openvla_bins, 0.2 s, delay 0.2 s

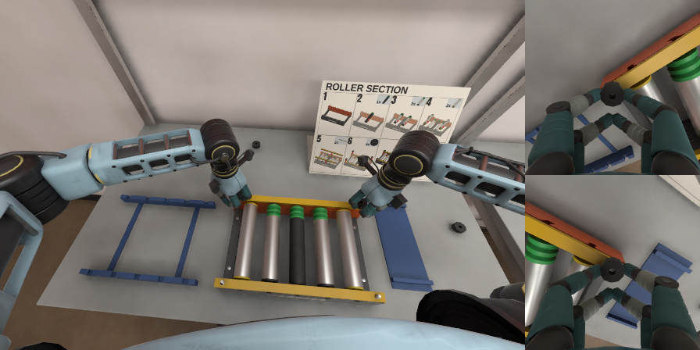R 279 89 571, 0 58 82, 91 -33 24, 23, tips 17 -20 130, 19 19 131, -19 5 127, -19 -5 127. L -84 64 589, 0 58 81, 77 52 -37, 23, tips 19 19 130, 19 -20 131, -19 -4 126, -19 6 126. Base. Camera 612, 0 -58 -81

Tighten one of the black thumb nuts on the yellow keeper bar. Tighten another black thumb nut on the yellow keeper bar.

125 128 127 128 147 155 19 128 128 128 128 128 128 128 128 128 128 128 128 128 128 128 128 128 128 18 128 128 128 127 128 128 128 128 128 128 128 128 128 128 128
